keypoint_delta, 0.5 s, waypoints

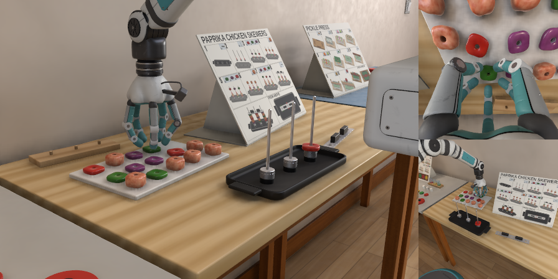R -131 295 989, 0 100 0, -100 0 9, 43, tips 0 -30 146, 28 -9 146, 17 24 146, -17 23 146, -27 -9 146. Base. Camera 334, 0 29 96, 100 0 0

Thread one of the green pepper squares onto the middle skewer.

R500514500495500500504500500t500503500i497501500m498497500r502498500l503500500 B500500500
